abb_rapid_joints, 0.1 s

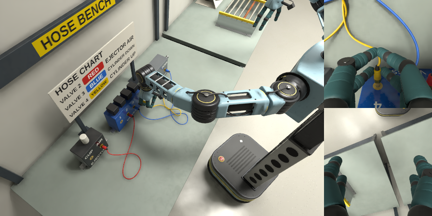R joints 103 47 -69 108 -71 115 157, 405 -177 315, 0 0 -100, 0 100 0, 112, tips 19 -66 131, 19 66 131, -19 66 131, -19 -66 131. L joints 90 64 -102 63 -84 79 108, 514 512 65, 0 0 -100, -35 94 0, 0, tips 19 4 132, 19 -6 132, -19 -13 131, -19 11 130. Torso joints 707. Base. Camera 0 843 913, 44 -36 -82, -63 -78 1
T_ROB_R: MoveAbsJ [102.5,46.7,-69.5,107.9,-71.2,114.9,156.9], vmax, fine, tool0;
T_ROB_R: g_MoveTo 111.7;
T_ROB_R: Set_thumb [18.6,-65.9,131.2];
T_ROB_R: Set_index [18.6,65.7,131.2];
T_ROB_R: Set_middle [-18.6,65.7,131.2];
T_ROB_R: Set_ring [-18.6,-65.7,131.2];
T_ROB_L: MoveAbsJ [90.3,64.4,-102.4,62.6,-84.1,79.2,108.0], vmax, fine, tool0;
T_ROB_L: g_MoveTo 0.0;
T_ROB_L: Set_thumb [18.9,3.8,132.0];
T_ROB_L: Set_index [18.6,-5.9,132.3];
T_ROB_L: Set_middle [-18.6,-12.7,130.6];
T_ROB_L: Set_ring [-18.6,11.0,130.4];
Set_torso [707.1];
Set_base [0.0,0.0,0.0];

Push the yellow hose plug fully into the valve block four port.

T_ROB_L: MoveAbsJ [90.3,64.0,-102.3,62.0,-84.0,79.3,107.8], vmax, fine, tool0;
T_ROB_L: Set_thumb [18.9,-25.9,111.3];
T_ROB_L: Set_index [18.6,34.7,98.6];
T_ROB_L: Set_middle [-18.6,25.8,103.7];
T_ROB_L: Set_ring [-18.6,-25.3,103.5];
